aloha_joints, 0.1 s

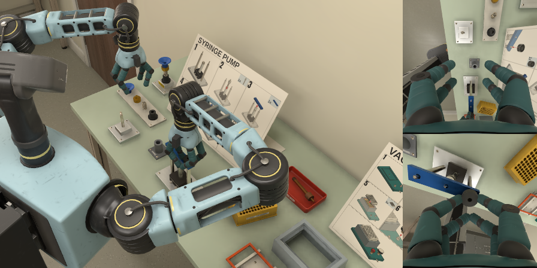R joints 103 43 -96 116 -76 90 -20, 385 -122 166, -8 -1 -100, 4 -100 0, 21, tips 18 -18 131, 19 18 131, -19 6 126, -19 -6 126. L joints 114 35 -100 89 -71 96 33, 496 149 251, 0 3 -100, 94 -35 -1, 49, tips 19 33 131, 19 -33 131, -19 -33 131, -19 33 131. Torso joints 755. Base. Camera -255 -612 1069, 59 40 -70, 56 -83 0
[1.996, 0.608, -1.744, 1.558, -1.247, 1.670, 0.574, 0.44, 0.019, 0.033, 0.131, 0.019, -0.033, 0.131, -0.019, -0.033, 0.131, -0.019, 0.033, 0.131, 1.794, 0.750, -1.671, 2.033, -1.326, 1.577, -0.343, 0.19, 0.018, -0.018, 0.131, 0.019, 0.018, 0.131, -0.019, 0.006, 0.126, -0.019, -0.006, 0.126, 0.755, 0.000, 0.000, 0.000]

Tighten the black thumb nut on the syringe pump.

[1.996, 0.606, -1.744, 1.555, -1.247, 1.670, 0.573, 0.44, 0.019, 0.033, 0.131, 0.019, -0.033, 0.131, -0.019, -0.034, 0.131, -0.019, 0.034, 0.131, 1.823, 0.749, -1.701, 2.028, -1.306, 1.507, 0.281, 0.05, 0.019, -0.005, 0.126, 0.019, -0.001, 0.123, -0.019, 0.001, 0.124, -0.019, -0.001, 0.124, 0.755, 0.000, 0.000, 0.000]
